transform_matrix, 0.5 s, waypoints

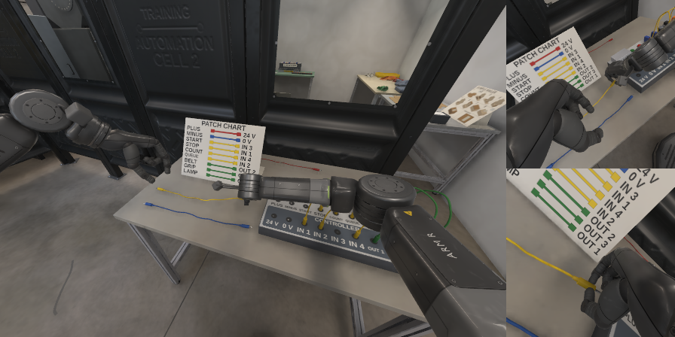R 575 25 868, 8 4 -100, 99 -6 8, 0, tips 18 35 106, 19 56 108, 6 45 63, -10 43 56, -22 42 51. L 452 251 1102, -19 -28 -94, -85 53 1, 17, tips 15 -25 124, 15 -69 126, 7 -44 74, -10 -41 66, -21 -39 59. Base. Head 0 34. Camera 106 3 1384, 79 0 -61, 0 -100 0
right matrix: 0.057 0.995 0.084 0.575 0.997 -0.060 0.041 0.025 0.046 0.081 -0.996 0.868; gripper: 0.000; thumb: 0.018 0.035 0.106; index: 0.019 0.056 0.108; middle: 0.006 0.045 0.063; ring: -0.010 0.043 0.056; little: -0.022 0.042 0.051
left matrix: -0.494 -0.848 -0.191 0.452 -0.799 0.530 -0.284 0.251 0.342 0.012 -0.940 1.102; gripper: 0.017; thumb: 0.015 -0.025 0.124; index: 0.015 -0.069 0.126; middle: 0.007 -0.044 0.074; ring: -0.010 -0.041 0.066; little: -0.021 -0.039 0.059
base: 0.000 0.000 0.000
head: -0.001 0.601

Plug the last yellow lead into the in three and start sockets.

right matrix: -0.464 0.800 0.380 0.581 0.883 0.381 0.275 0.016 0.076 0.463 -0.883 0.956; thumb: 0.020 0.050 0.098; index: 0.022 0.041 0.099; little: -0.021 0.042 0.052
left matrix: -0.495 -0.848 -0.190 0.452 -0.799 0.530 -0.284 0.250 0.341 0.012 -0.940 1.103; middle: 0.006 -0.044 0.074; little: -0.021 -0.040 0.059
head: -0.003 0.601
